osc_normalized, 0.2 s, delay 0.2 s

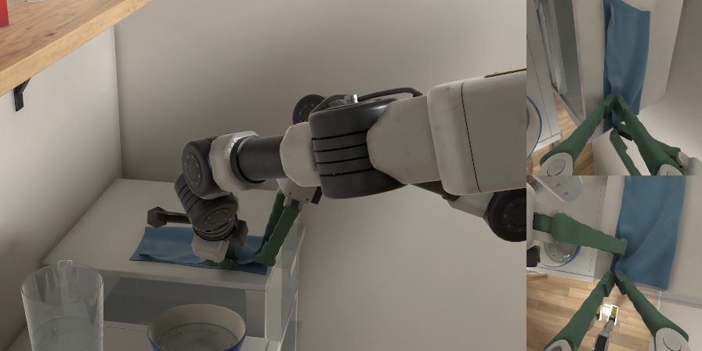R 578 -183 906, 32 21 -92, 30 -95 -11, 0. L 642 -178 897, 3 -67 -74, -15 -74 66, 0. Camera 351 1103 1582, 17 -91 -38, -98 -18 1

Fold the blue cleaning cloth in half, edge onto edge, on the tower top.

[0.000, 0.000, 0.000, 0.000, 0.000, 0.000, 1.00, 0.000, 0.000, 0.000, 0.000, 0.000, 0.000, 1.00]
